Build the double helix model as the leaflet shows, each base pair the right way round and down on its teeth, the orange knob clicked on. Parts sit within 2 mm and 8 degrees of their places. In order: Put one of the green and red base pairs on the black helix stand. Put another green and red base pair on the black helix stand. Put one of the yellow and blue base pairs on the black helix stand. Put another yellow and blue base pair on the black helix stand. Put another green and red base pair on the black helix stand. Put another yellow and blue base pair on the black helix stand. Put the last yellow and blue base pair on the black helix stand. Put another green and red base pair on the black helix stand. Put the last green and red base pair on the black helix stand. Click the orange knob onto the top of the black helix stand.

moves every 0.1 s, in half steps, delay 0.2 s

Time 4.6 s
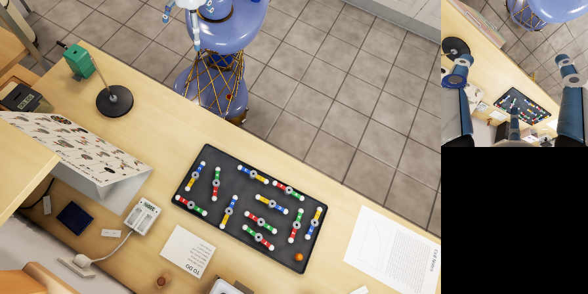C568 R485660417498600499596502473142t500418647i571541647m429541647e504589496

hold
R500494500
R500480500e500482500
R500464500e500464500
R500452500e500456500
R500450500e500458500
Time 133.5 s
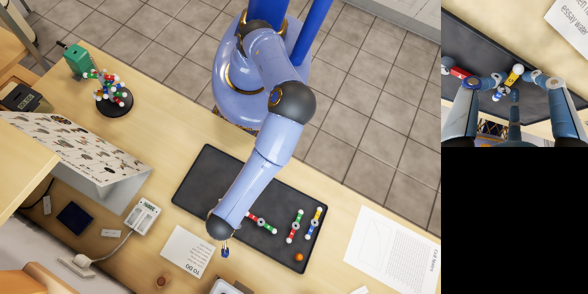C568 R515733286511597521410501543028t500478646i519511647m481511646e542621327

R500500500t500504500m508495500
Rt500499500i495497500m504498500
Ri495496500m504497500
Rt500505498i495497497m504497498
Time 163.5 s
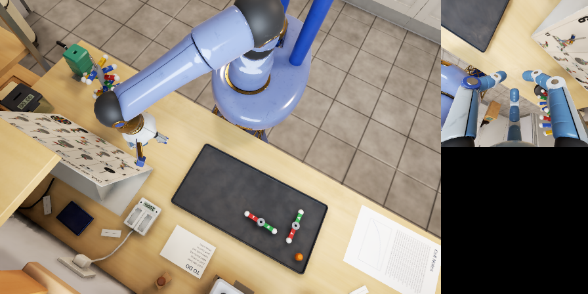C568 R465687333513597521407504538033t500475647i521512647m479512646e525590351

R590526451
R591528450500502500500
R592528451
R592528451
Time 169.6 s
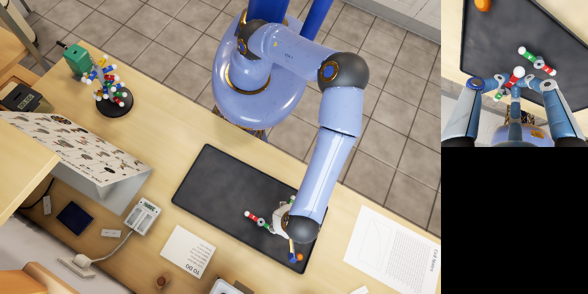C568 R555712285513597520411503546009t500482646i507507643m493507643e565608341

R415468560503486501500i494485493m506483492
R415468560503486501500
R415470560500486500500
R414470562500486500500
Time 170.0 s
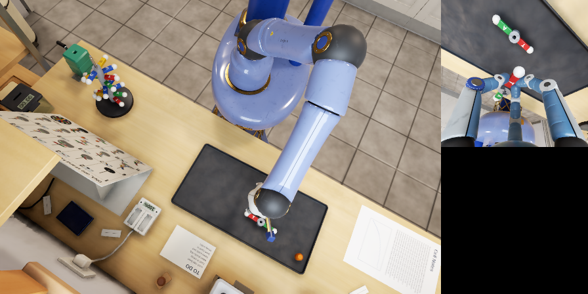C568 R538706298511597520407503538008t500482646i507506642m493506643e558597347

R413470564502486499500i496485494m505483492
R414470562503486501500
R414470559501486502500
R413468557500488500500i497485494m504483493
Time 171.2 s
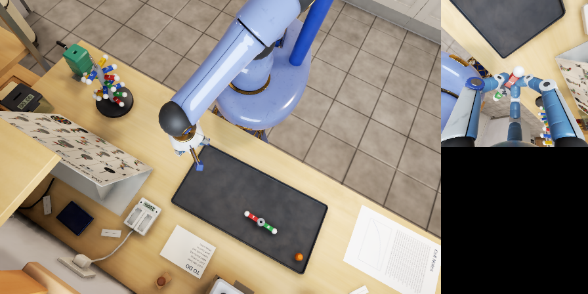C568 R483686336507597521401505509008t500482646i507506643m493506643e533581366

R412468560500488500500
R414470562502488499500
R414470559503486501500
R417468559501486502500
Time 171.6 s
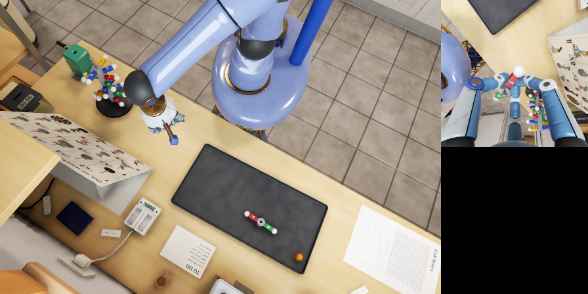C568 R465679349506597522400506499008t500482646i507506643m493506643e525580368

R418468561500486500500
R417468559500486500500
R416468558500488500500e457514490
R416468558501488502500
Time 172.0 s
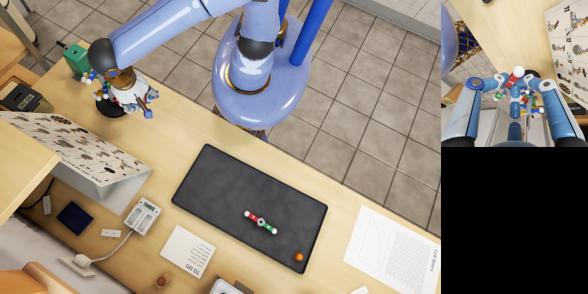C568 R447672362505597523401507489008t500482646i507506643m493506643e517581369

R416468558501488502500t500524485i498485495
R417470559500488500500
R419472558500490500500
R424474555501492502500
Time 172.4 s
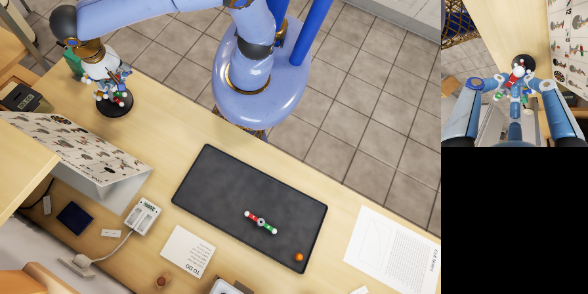C568 R429665374503597523402508480008t500482646i507506643m493506643e505585368

R429476552501494502500
R440484544
R454492532
R472502519t500522488i499487496m501486495
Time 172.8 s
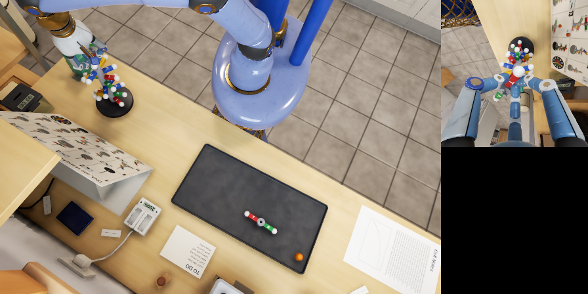C568 R413660386502597523403508475008t500482645i507506643m493506643e492591370

R485508510t500520489i501489497m499487496
R493506504t500518491i502490498m498489497
R498502501
Rt500519490
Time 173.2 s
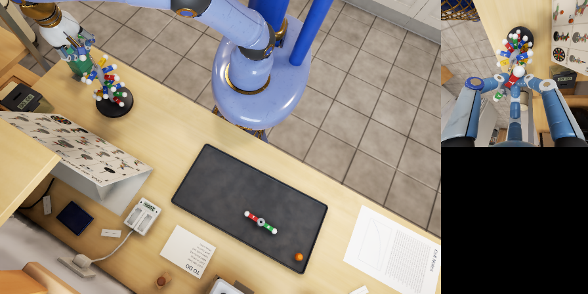C568 R408661390502597523403508475009t500482645i508506643m493506643e488593371

Rt500521489
hold
hold
Rt500519490
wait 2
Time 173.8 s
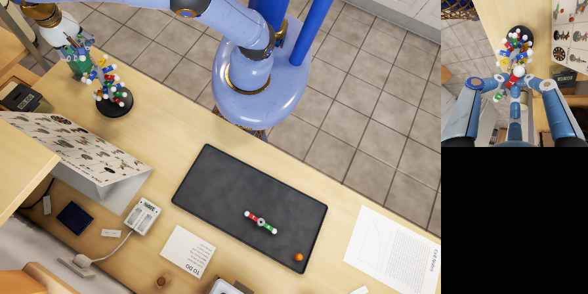C568 R407661390502597523403508475009t500482646i508506643m493506643e488593371

R507506496t500520489
R512514492501498502500
R513520491
R514522493503500501500
R508522495
R505520497
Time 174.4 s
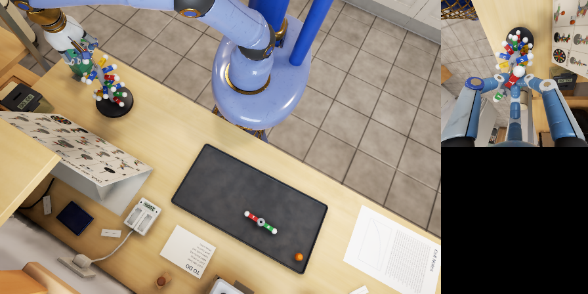C568 R410664388501597524404507474009t500482646i508506643m493506643e491592369

R502520499
R501518497
R501514497
R501512497
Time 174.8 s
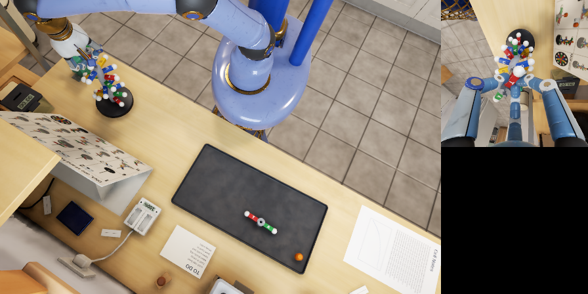C568 R411669388501597525404507475009t500482646i508506643m493506643e491592368

R502512499
R500510500t500521488i499488496m500488497
R500508500t500517492i487491490m512491491
R499506503t500519490i485490488m514490489
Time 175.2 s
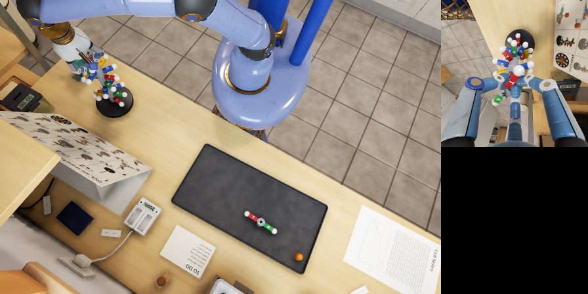C568 R411671388501597525404507475009t500482645i508506643m493506642e490593368

R499508503t500514494i492493494m508492494
R499508503i493492495m506492495
R499506503i494491495m507492495
hold
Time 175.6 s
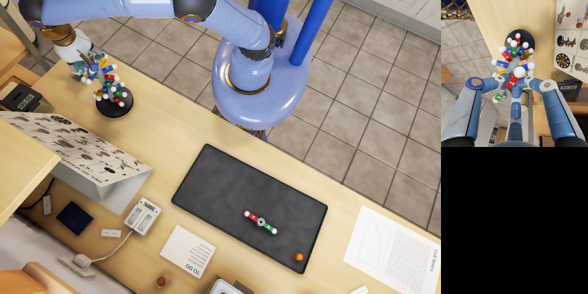C568 R411673388501597525404507475008t500483645i506507642m494507642e490593368

hold
R500498500
hold
hold
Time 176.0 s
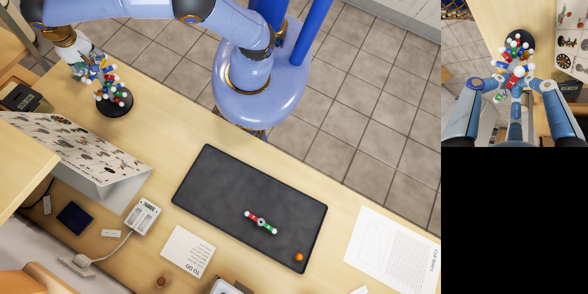C568 R411674388501597525404507475008t500482646i507507642m494507642e490593368

hold
R500506500
R500512500
R500522500t500515493i494491495
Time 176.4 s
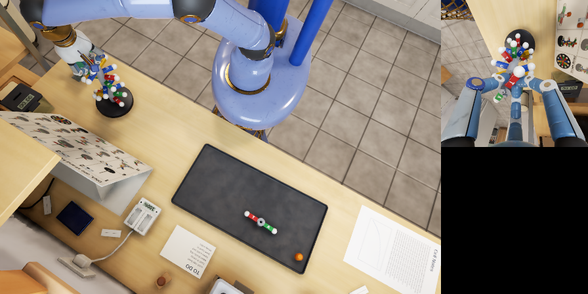C568 R411674388501597525404507475008t500482646i507507642m494507642e490594368

R500528500
R500526500
R500520500
R500516500i495490495
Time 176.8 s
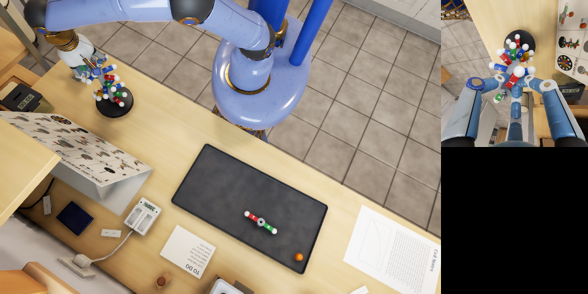C568 R411679388501597525404507475008t500482646i507507642m494507642e488595367

R500512500
R500508500498500501500
Rt500511495i495494497m505494496
Rt500504498i499497499m502498499
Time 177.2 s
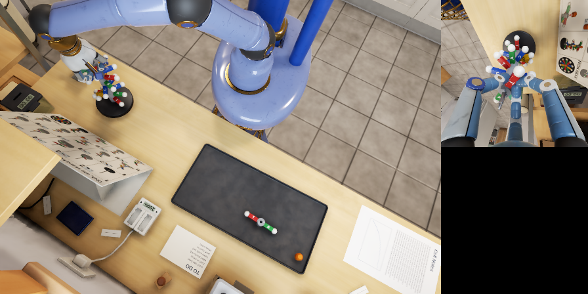C568 R411682388501597525404507475008t500482646i507507643m495507642e488595367

R497502499t500499500i501500500m499500500
Rt500499500i501500500m499501500
Rt500499500i502501500m498501500
Rt500498500i502501500m498501500
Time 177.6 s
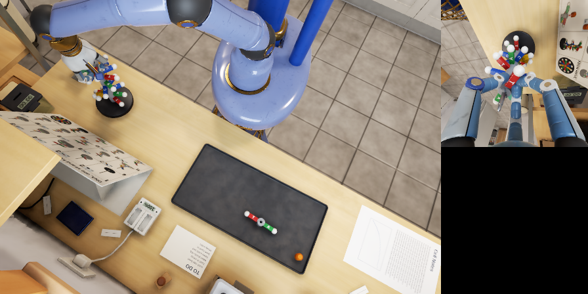C568 R410682388501597524403507475011t500480646i508508643m494508642e488596367

Rt500497500i504502500m497502500
Rt500497499
Rt500499500i505502502m494502502
Ri506502502m492502503
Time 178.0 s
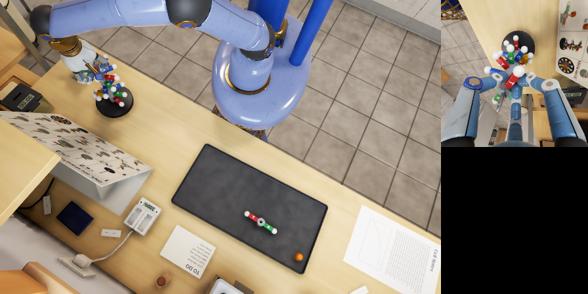C568 R410682388501597524404507475017t500478646i511509643m491509642e488596367

Rt500500501i507502502m492502503
R500498500t500499500i506501502m494501502
R499492498m496501502e502502492
R498486497m497500501e503502493
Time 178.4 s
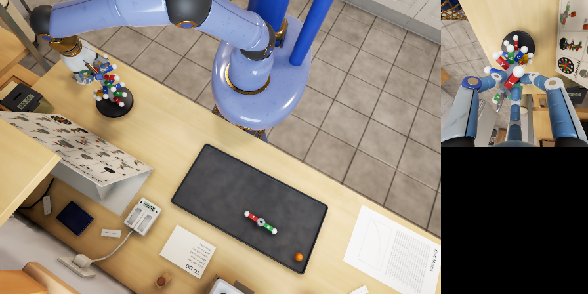C568 R410682388501597524404507475027t500477647i517511645m483511645e488596367

R499482496
R502478496m499500500
R508470490
R514468481t500499500i502501500m499501500
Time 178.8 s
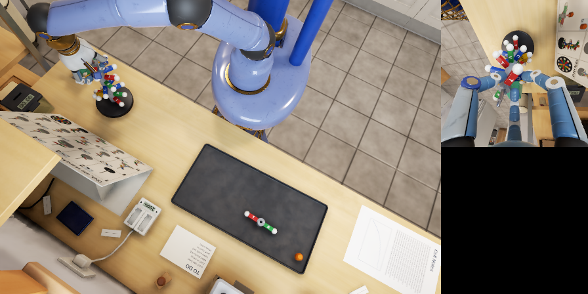C568 R410679387500597524403507475031t500476646i520511646m480512646e489595366

R532478469
R551492454500498500500m499501500
R570508442502494499500
R580520436500492500500
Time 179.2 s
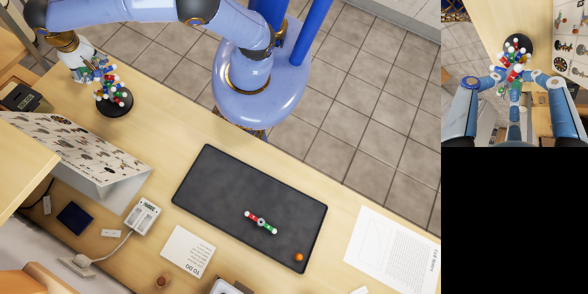C568 R415674382500597524404506474033t500475646i521512646m479512646e496591365

R586526434500490500500
R589526435500488500500
R588528433500486500500
R588528433499484498500
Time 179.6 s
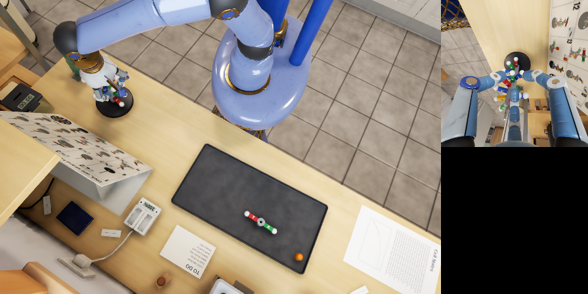C568 R432678369498597524405506468034t500475646i522512646m479513646e510585364

R588526433499484498500
R584524435500486500500e548492497
R585526437500486500500e546496494
R585528437499486498500
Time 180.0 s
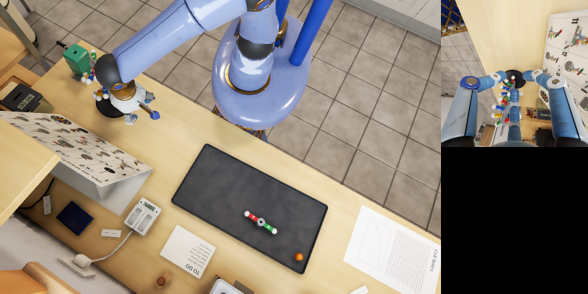C568 R451684354494597524410505457034t500475646i522512646m479513646e522582365

R585528437499486498500
R584528435498484501500
R586530434498484501500
R586530434499486498500
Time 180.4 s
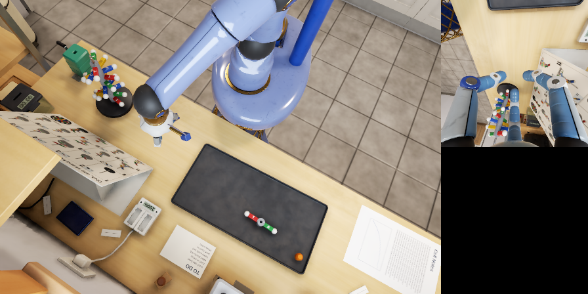C568 R469690340491597523415505448034t500475646i522512646m479513646e530582364

R585528432499486498500
R588528433497484499500
R589528435497484499500
R589530435500484500500
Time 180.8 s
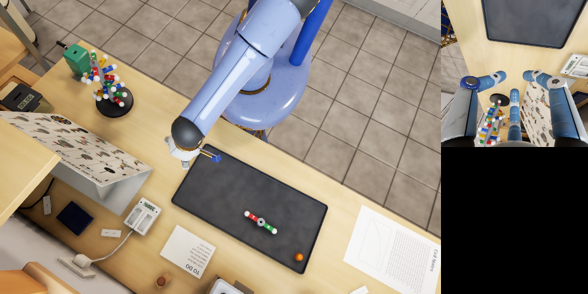C568 R487697326488597521421504439034t500475646i522512646m479513646e538584359

R587530436498486501500
R586530438497486499500e545526473
R586526438497484499500
R586524438497484499500
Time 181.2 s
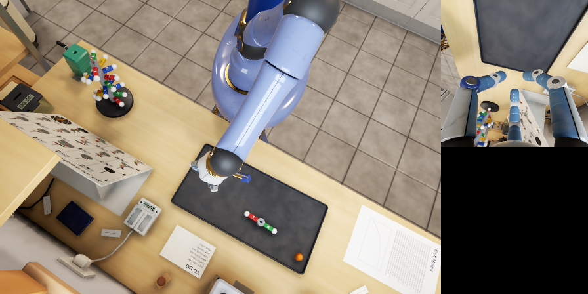C568 R506703312485597520428503430034t500475646i522512646m479513646e547589353

R586526438497486499500
R585526437499486498500
R586530434499484498500
R583532436497486499500
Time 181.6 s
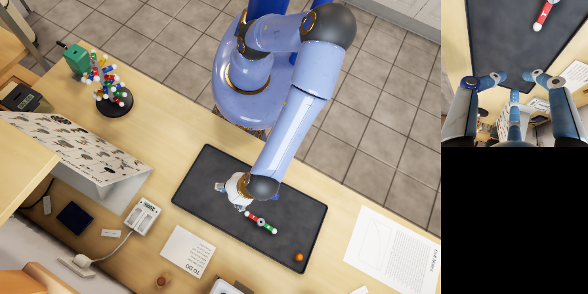C568 R524709298483597517437502423034t500475646i522512646m479513646e556597347

R581532437497488499500
R578532440497492499500
R562534449498494501500
R547536462
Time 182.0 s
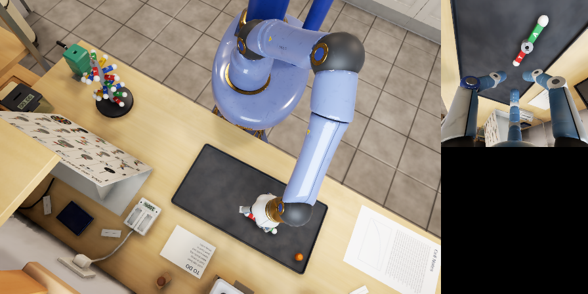C568 R542716285481597515444502417034t500475646i522512646m479513646e563608340

R526534478
R509528492
R501516497
hold
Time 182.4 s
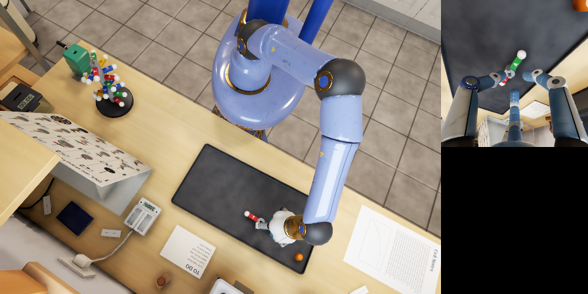C568 R551723278480597515446502416034t500475646i522512646m479513646e566616336

R498498501499500498500
R498498501
hold
R500500500
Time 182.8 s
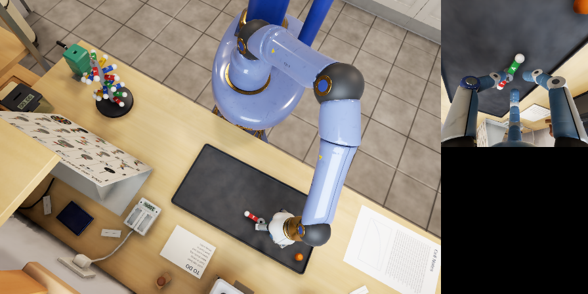C568 R551724278481597514446501416034t500475646i522512646m479513646e566616336

hold
hold
R500508500
R502520499
R499532498
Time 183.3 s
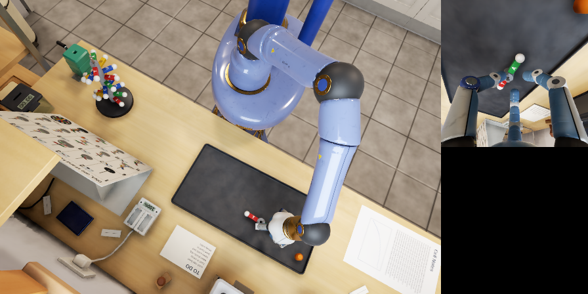C568 R551724278481597514446501416034t500475646i522512646m479513646e566616336

R497538499
R498530501
R500520500t500502500i498499500m502499500
R500510500t500504500i496498500m504498500
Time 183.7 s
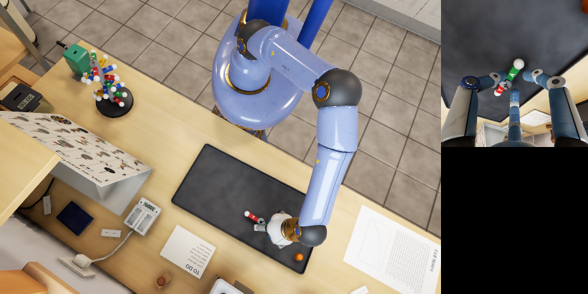C568 R551731277481597514446502416034t500475646i522512646m479513646e566620333

R500504500t500504500m504498500
Rt500504500i497498500m504497500
Rt500506500i495497500m504497500
Rt500504500i492495500m504497500
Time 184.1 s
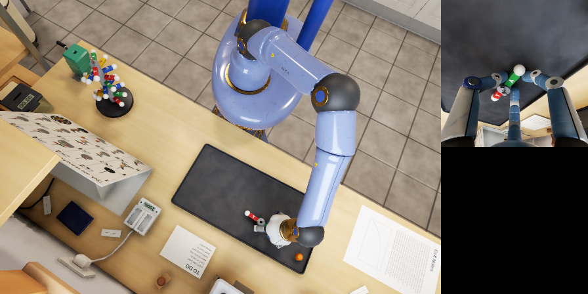C568 R551733277481597514446501416027t500479646i519511646m482511646e566621333

Rt500499500i496498500m504497500
Ri496497500m504497500
Rt500505498i496496498m504497498
Rt500514494i486491491m513492491
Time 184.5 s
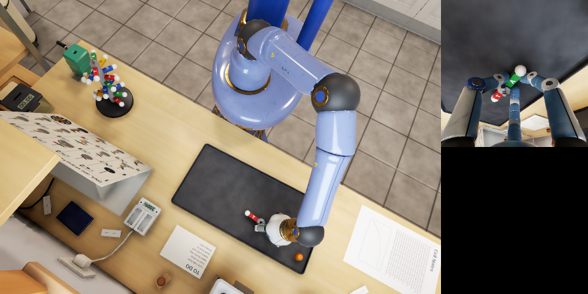C568 R551733277481597514446501416019t500480647i514509647m486508647e566621333

Rt500522489i478487484m521488484
R500500500t500523488i479486484m520486484
Ri485487488m515486488
Ri486486489m517487487
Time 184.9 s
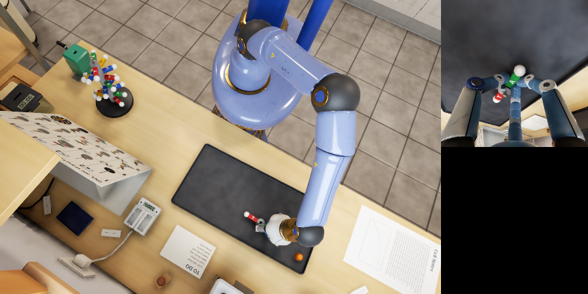C568 R551733277481597514446501416008t500483646i506507643m494507643e566621333

hold
R500498500t500522488
R500490500
R500478500i486485488
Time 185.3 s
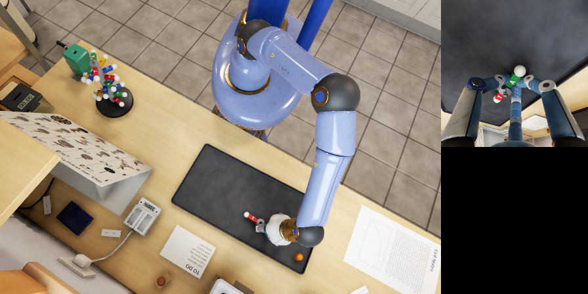C568 R551733277481597514446501416008t500483646i506507643m495507643e567621333

R497458502t500521489i483486486e504478514
R490442507
R473430520
R453426533
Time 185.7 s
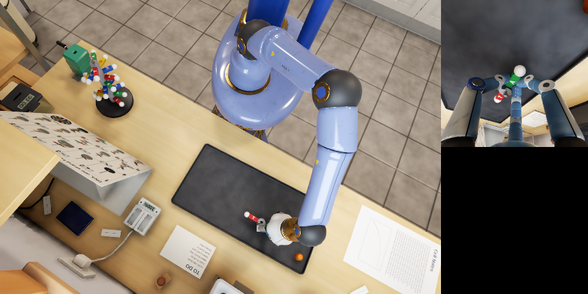C568 R550727278481597514446501416008t500483646i506507643m495507643e567616336

R435434543
R424444545503502501500
R414450547
R408454549502502499500
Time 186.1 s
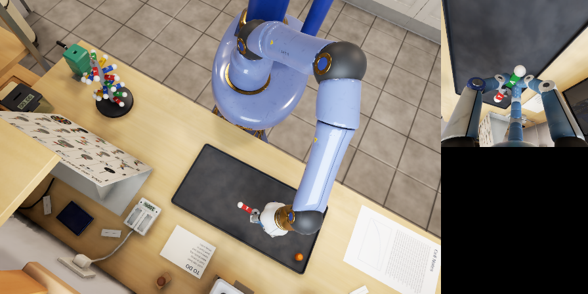C568 R540713285481597513446501416007t500483646i506507643m495507643e560602344

R406456547502504499500
R408456546
R410454545503502501500
R409454548503502501500
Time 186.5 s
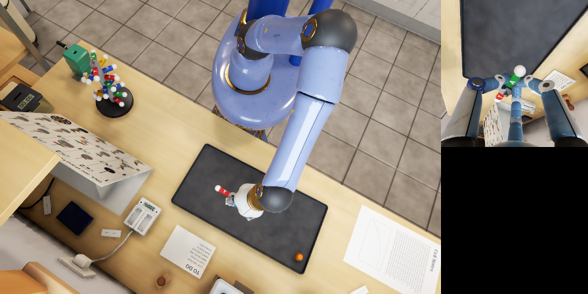C568 R520703295482597514444502417007t500483646i506507643m495507643e550592350

R411454547
R411454547503502501500
R412454548503504501500
R411454551e471480529
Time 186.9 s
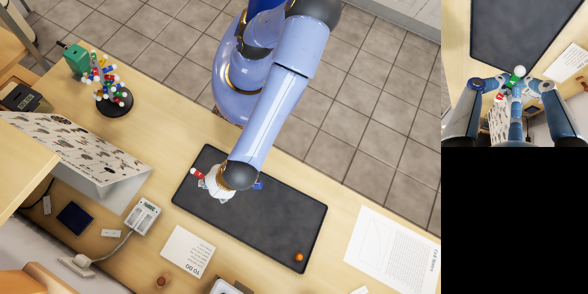C568 R501693305483597515444503417007t500483646i506507643m495507643e541585358

R414454554502502499500
R416452555502502499500
R419452558
R421452562503502501500
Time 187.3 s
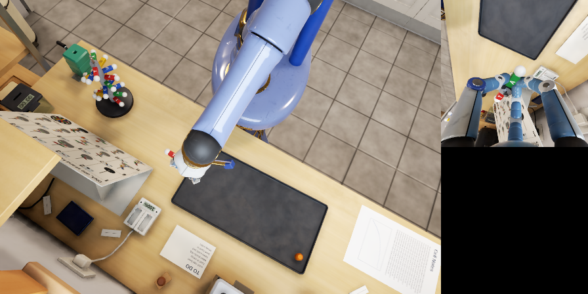C568 R483683316484597516442504419007t500483646i506507643m495507643e534581365

R425454564503504501500
R426452565
R428454569
R427458574503502501500
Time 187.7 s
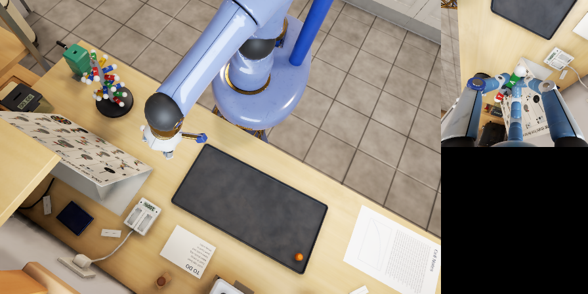C568 R466673330485597517440505420007t500483646i506507643m495507643e528578372

R428460576
R426462577502504499500
R430466579
R431472581
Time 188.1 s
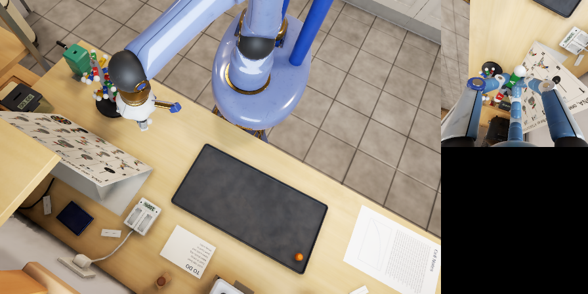C568 R450664346485597518440506421007t500483646i506507643m495507643e524576378

R432478583503502501500
R431482584
R429490585503502501500
R431496584e457516482
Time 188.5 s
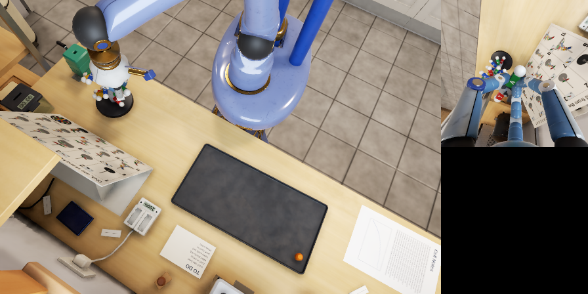C568 R436658364487597519438507422007t500483646i506507643m495507643e518577379

R429498578501502502500
R431500569
R438506555
R450512540
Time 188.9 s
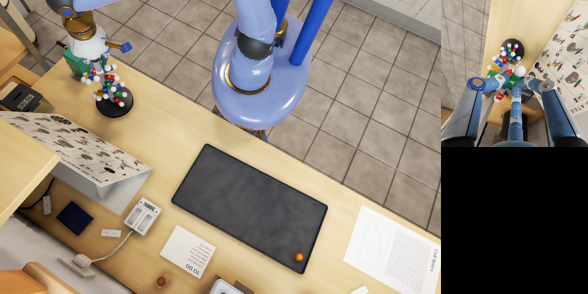C568 R421657381487597520437507423007t500483646i506507643m495507643e507581375

R468514524
R483514514
hold
R500502500500500500500
